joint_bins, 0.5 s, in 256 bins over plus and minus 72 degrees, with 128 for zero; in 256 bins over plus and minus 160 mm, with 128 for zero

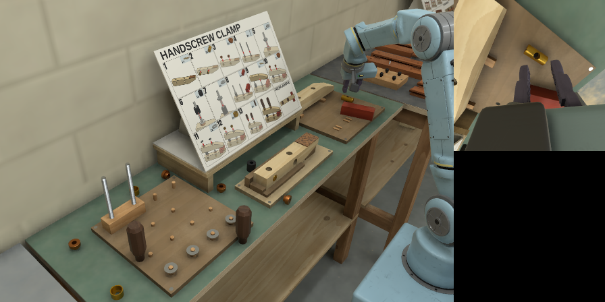R joints 30 25 -3 92 -22 57 -1, 521 -322 66, 15 -23 -96, -70 -72 6, 29. Torso joints 299. Base. Camera 10 867 665, 54 -62 -57, -75 -66 0

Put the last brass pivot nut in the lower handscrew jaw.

144 135 145 116 122 161 50 103 128 128 128 128
